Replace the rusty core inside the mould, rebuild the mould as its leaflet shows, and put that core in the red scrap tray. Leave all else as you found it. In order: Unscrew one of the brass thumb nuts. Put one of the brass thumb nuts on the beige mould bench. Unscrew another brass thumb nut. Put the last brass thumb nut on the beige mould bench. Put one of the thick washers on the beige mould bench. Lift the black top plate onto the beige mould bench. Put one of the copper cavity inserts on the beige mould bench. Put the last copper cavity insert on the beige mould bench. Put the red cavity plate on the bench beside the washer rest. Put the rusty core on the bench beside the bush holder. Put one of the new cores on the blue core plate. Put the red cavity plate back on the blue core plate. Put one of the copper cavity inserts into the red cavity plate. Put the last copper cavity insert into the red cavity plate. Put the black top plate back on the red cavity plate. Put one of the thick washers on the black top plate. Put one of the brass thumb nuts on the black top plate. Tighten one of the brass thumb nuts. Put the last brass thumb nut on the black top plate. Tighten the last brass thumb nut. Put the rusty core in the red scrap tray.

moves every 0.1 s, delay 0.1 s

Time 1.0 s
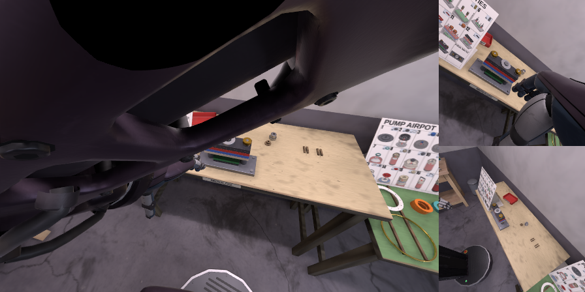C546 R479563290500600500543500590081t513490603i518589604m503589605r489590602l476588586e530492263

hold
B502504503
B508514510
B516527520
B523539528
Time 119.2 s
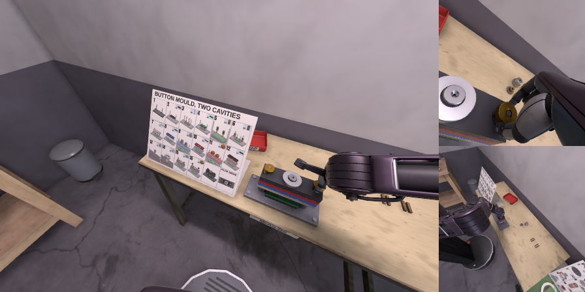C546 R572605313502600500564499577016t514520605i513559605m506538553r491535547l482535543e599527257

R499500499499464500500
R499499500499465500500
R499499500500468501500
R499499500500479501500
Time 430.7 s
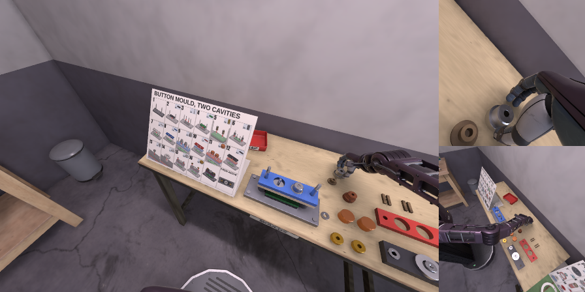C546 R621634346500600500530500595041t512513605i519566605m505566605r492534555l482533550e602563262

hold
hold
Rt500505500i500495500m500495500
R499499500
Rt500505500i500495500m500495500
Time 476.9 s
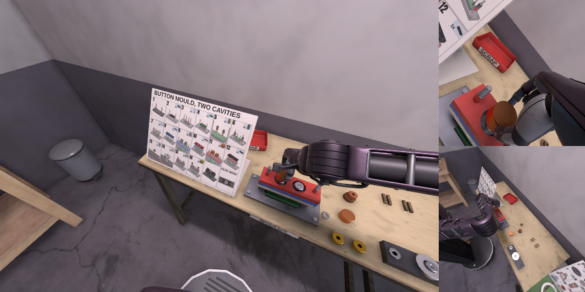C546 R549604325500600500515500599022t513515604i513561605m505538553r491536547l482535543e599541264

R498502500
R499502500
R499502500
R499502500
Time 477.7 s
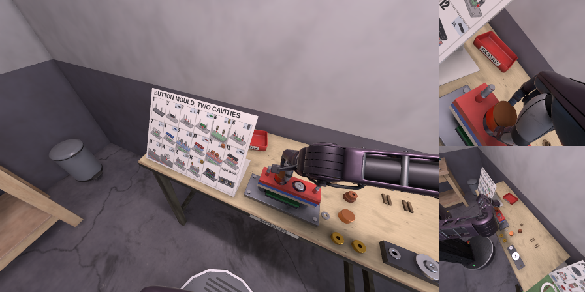C546 R549606325500600500515500599022t513515604i513561605m505538553r491536547l482535543e599542265

R499502499
R499502499
R499503499
R499503499
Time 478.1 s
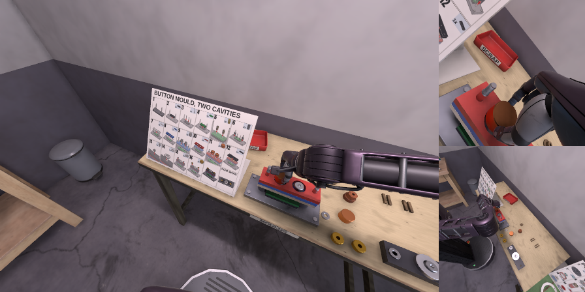C546 R549607325500600500515500599022t513515604i513561605m505538553r491536547l482535543e599543265

R499503499
R499502500
R499502500
R498503500
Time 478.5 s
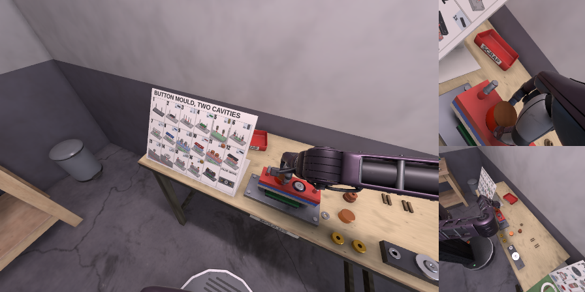C546 R549608325500600500515500599022t513515604i513561605m505538553r491536547l482535543e599544265

R498503500
R498503500
R498499500
hold
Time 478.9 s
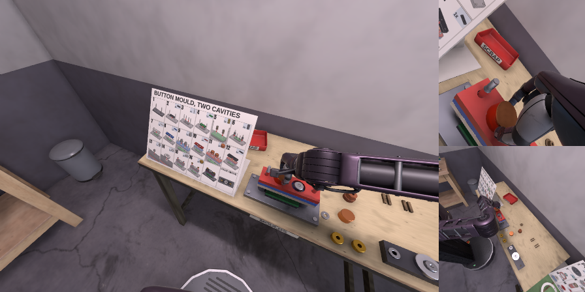C546 R549609325500600500515500599022t512515604i513561605m505538553r491536547l482535543e599545265

hold
hold
hold
hold
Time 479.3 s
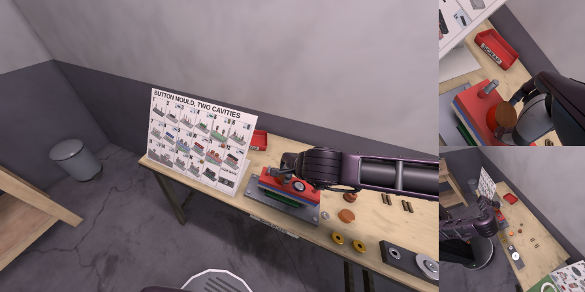C546 R549609325500600500515500599022t512515604i513561605m505538553r491536547l482535543e599544265

R498499500
R498498500
R497497501500500497500
R497498501499500493500
R496499501499500491500
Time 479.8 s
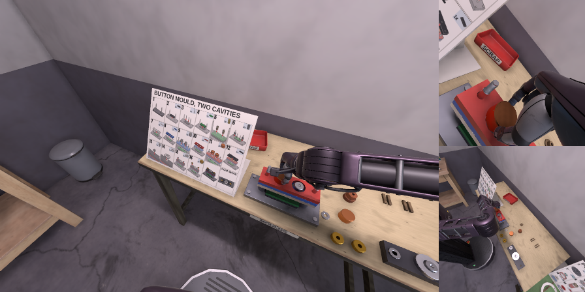C546 R549608325501600500515500599022t513515604i513561605m505538553r491536547l482535543e599544265

R496499500499500491500e487488513
R497499500499500494500
hold
hold
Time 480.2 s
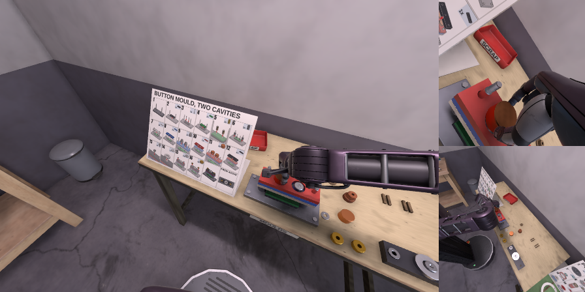C546 R549609325511599499515500599022t513515604i513561605m505538553r491536547l482535543e595541270

hold
hold
hold
hold
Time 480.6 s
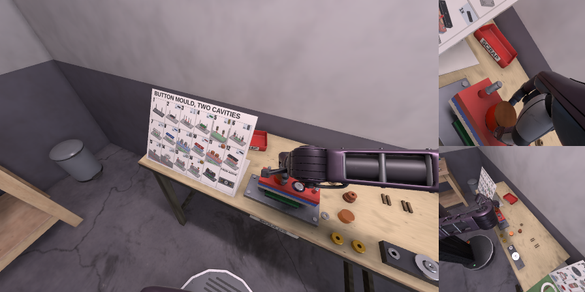C546 R549609325512599498515500599022t513515604i513561605m505538553r491536547l482535543e595541270

hold
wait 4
R499500499
hold
hold
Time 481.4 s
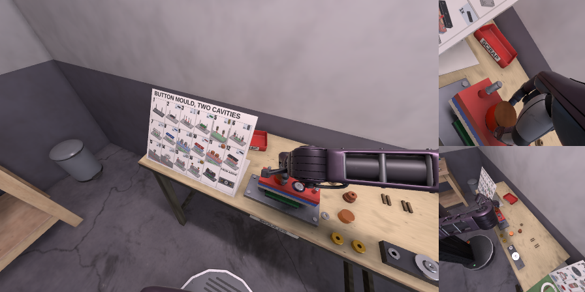C546 R549609325512599498515500599022t513515604i513561605m505538553r491536547l482535543e595541270

R499499499
hold
hold
hold
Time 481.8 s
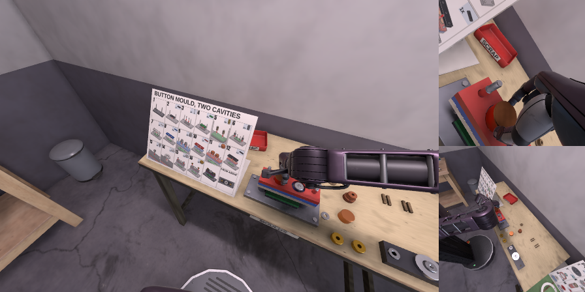C546 R549609325512599498515500599022t513515604i513561605m505538553r491536547l482535543e595541270

R499500500
hold
R499501500
hold
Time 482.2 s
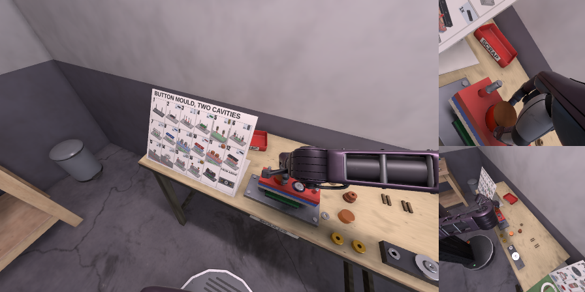C546 R549609325512599498515500599022t514515604i513561605m505538553r491536547l482535543e595541270

R499501499
R499502499
hold
R499502499
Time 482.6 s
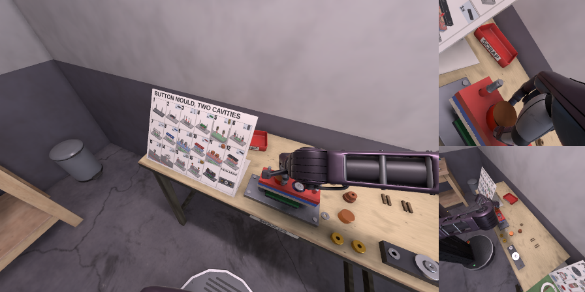C546 R549609325512599498515500599022t514515604i513561605m505538553r491536547l482535543e595541270

R499502499
R499503499
R499503499
R499502500
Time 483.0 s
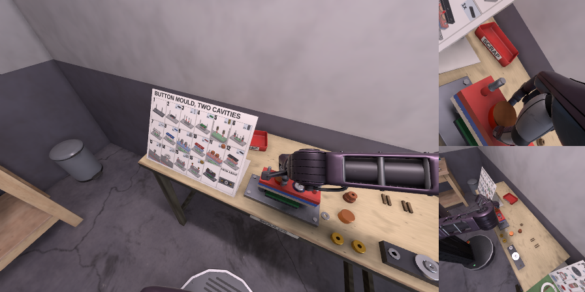C546 R549611324512599498515500599022t514515604i513561605m505538553r491536547l482535543e595542270

R498501500
R498501500
R498502500
R499502500
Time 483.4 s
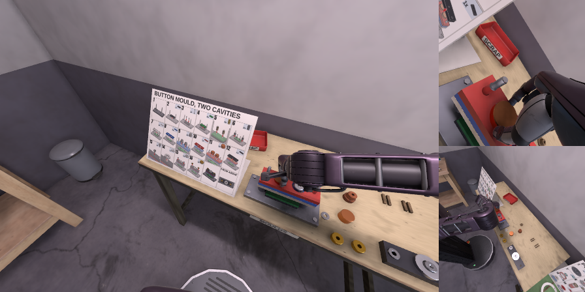C546 R549611324512599498515500599022t514515604i513561605m505538553r491536547l482535543e595543270

R499502500
R499502500
R498502500
hold
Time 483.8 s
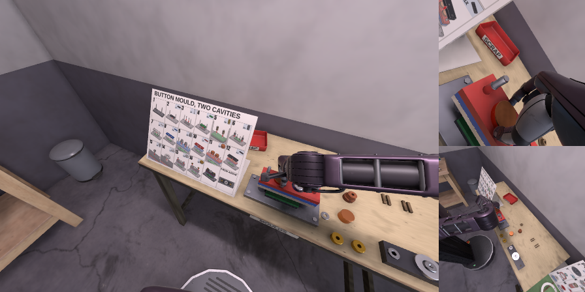C546 R549612325512599499515500599022t513515604i513561605m505538553r491536547l482535543e595543270

R499499500
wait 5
R498500499
hold
R498501500
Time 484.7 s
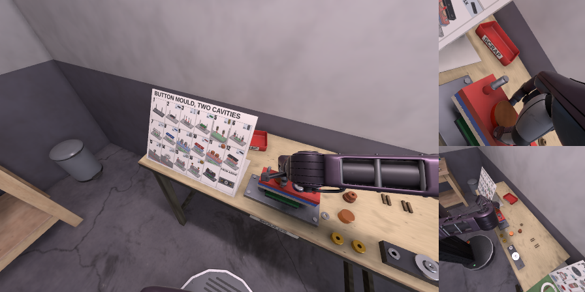C546 R549612325512599498515500599022t513515604i513561605m505538553r491536547l482535543e595543270

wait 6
R499499500
hold
hold
hold
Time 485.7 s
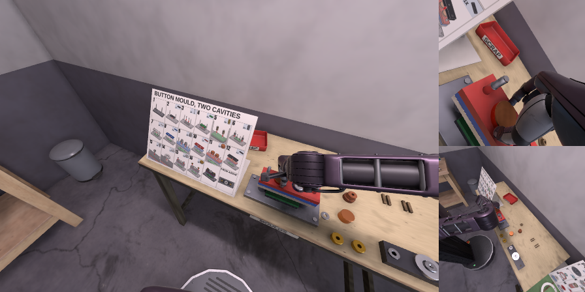C546 R549612325512599498515500599022t513515604i513561605m505538553r491536547l482535543e595543270

R498500500t501509499i501491498
R498501500t500502500i500498500
Rt500498500i500502500
R499501499t500497500i500504500
Rt500493500i500509500m500500501r500499501l500500501
